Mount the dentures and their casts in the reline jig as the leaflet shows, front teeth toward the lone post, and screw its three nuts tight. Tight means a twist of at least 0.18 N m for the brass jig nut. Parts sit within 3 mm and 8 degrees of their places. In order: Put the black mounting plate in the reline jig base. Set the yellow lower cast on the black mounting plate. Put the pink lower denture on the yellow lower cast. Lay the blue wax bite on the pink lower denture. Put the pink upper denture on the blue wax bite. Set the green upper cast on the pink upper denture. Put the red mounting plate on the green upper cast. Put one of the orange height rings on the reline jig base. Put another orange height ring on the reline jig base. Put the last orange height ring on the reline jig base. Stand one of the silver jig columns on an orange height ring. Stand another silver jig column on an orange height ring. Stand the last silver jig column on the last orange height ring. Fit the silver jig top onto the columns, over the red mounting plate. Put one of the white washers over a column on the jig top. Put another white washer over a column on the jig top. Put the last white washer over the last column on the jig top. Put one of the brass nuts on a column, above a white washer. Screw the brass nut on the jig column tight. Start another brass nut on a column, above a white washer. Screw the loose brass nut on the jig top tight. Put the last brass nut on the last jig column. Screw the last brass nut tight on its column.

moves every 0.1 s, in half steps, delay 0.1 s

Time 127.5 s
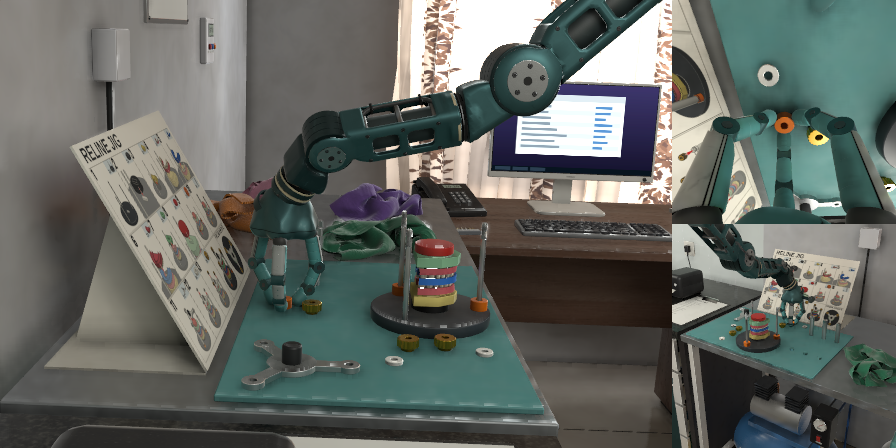C513 R484592530500600500581500441021t500481653i517510653m484509653e561512521

R514432492502506500500t500507496i490495494m511494494
R530412484500508500500t500510494i487492492m514492492
R546406477500510500500t500511495
R562416471500514498500
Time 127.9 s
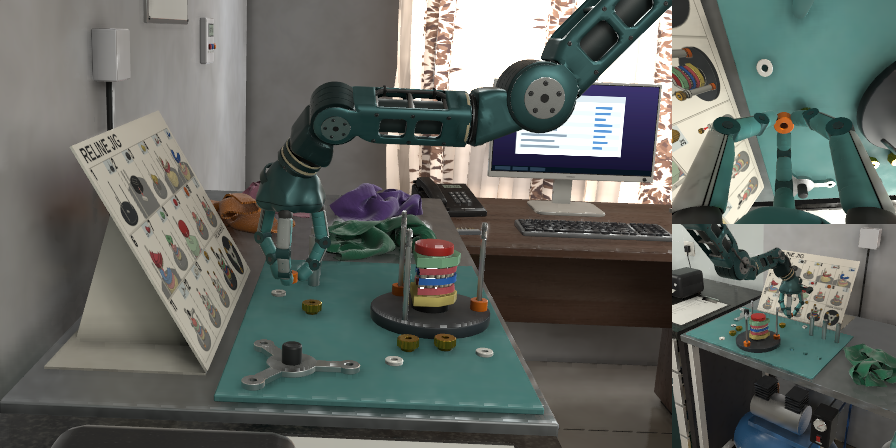C513 R487579528499600501578501438018t500482652i515509652m486508652e568518520

R575430465500516498500
R583442459498518498500
R587450457498520498500
R591454455500520496500
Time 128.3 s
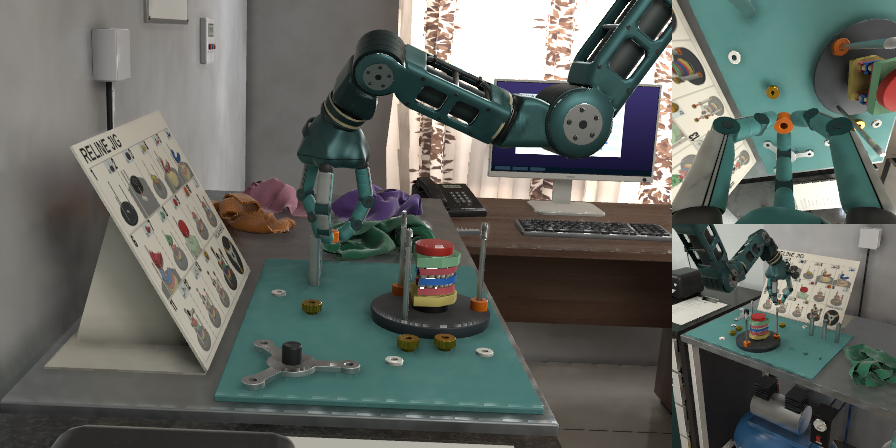C513 R503563521499600500571501429017t500482652i515509652m486508652e579525517

R591456455500518496500
R581460459500514496500
R564466469500510498500
R536480481500506498500
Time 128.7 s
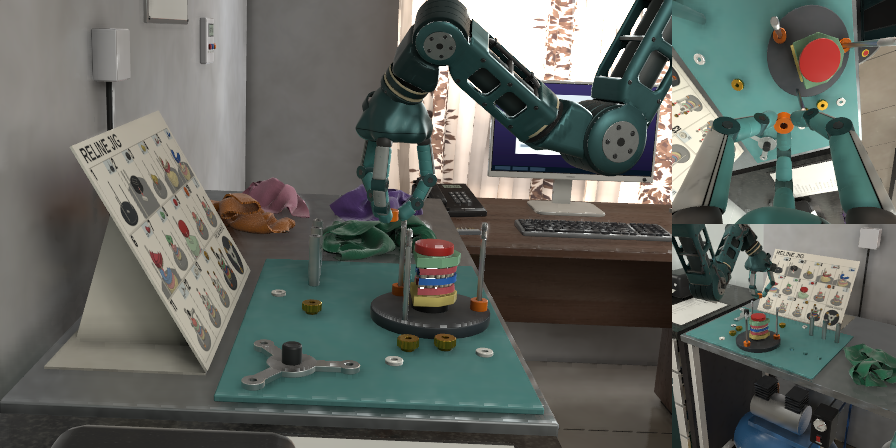C513 R521554512499600500561501421017t500482652i515509652m486508652e588529513

R512494494
R500500500
hold
R500502500500500498500
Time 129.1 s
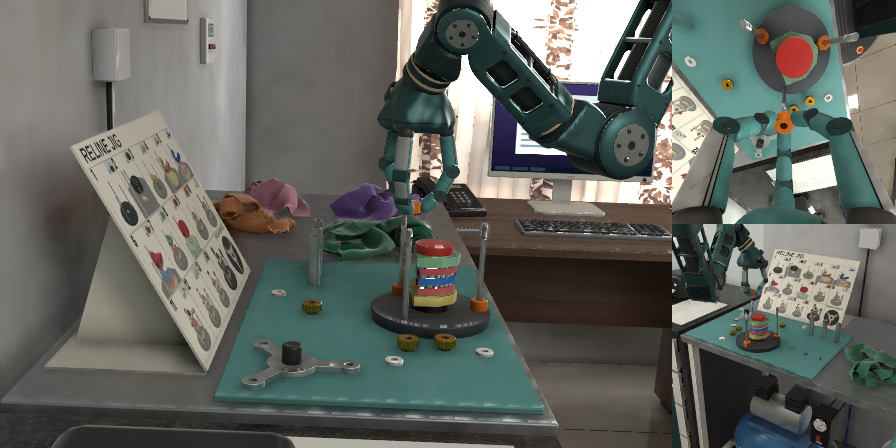C513 R526551509500600500559501419017t500482652i515509652m486508652e589530512

R502514500
R502526502
R500526502
R500520500
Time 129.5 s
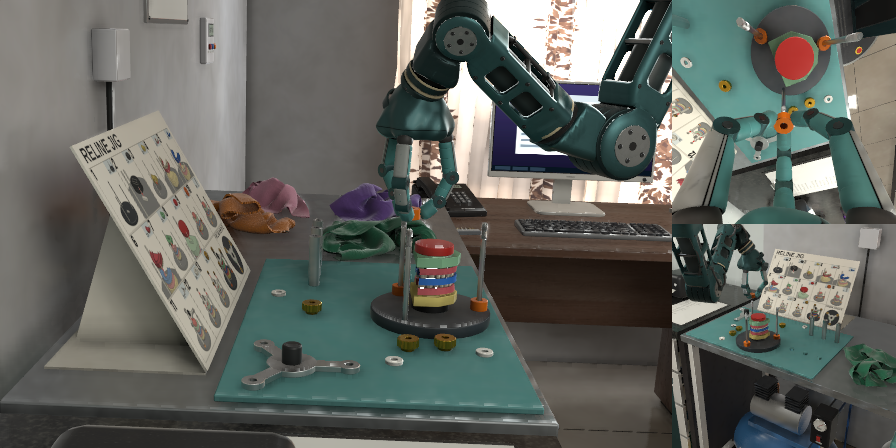C513 R526554509500600500559500419017t500482652i515509652m486508652e590530513

R500518500
R500518500i489493494m512492493
Ri489493494m512492493
Rt500509496i491494495m510493495
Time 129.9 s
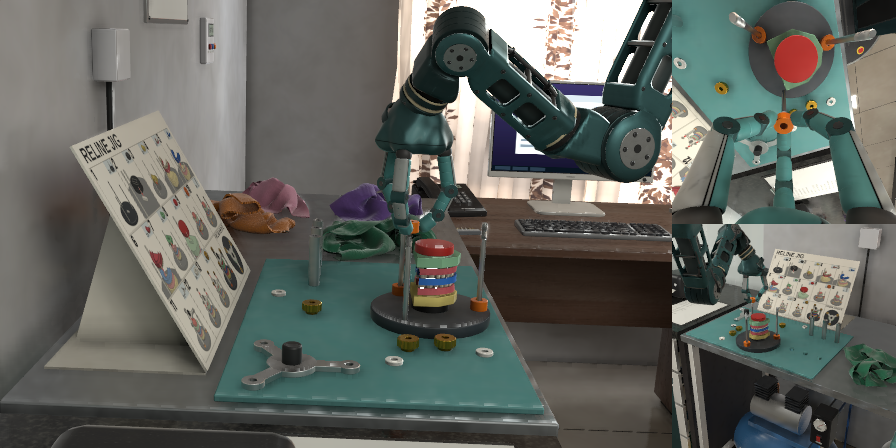C513 R526558509501600500559500419017t500482652i515509652m486508652e592531513

Rt500507497i493495497m507494496
Rm507494496
R500504500m508494496
R500526500i493495496m508493496
